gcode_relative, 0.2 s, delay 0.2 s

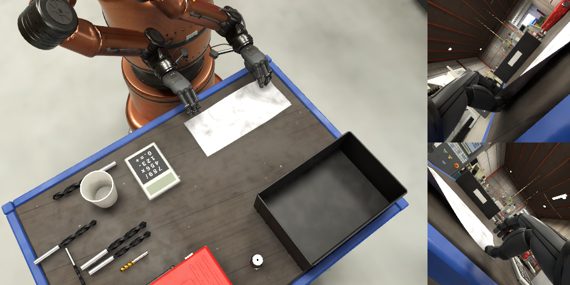R 471 -46 38, 60 13 -79, 77 17 61, 30, tips 12 17 105, 18 59 105, 3 60 105, -10 60 102. L 462 174 23, 65 14 -75, -73 -14 -67, 0, tips 12 -30 105, 18 -41 105, 2 -42 106, -10 -38 102. Camera 1000 -200 930, -41 17 -90, 38 92 0

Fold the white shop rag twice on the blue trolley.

T1 G91 G1 X-0.1 Y-3.2 Z8.4 A-0.4 B2.0 C0.0 S28.0
T2 G91 G1 X0.2 Y-1.3 Z2.0 A2.1 B0.4 C0.1 S0.0
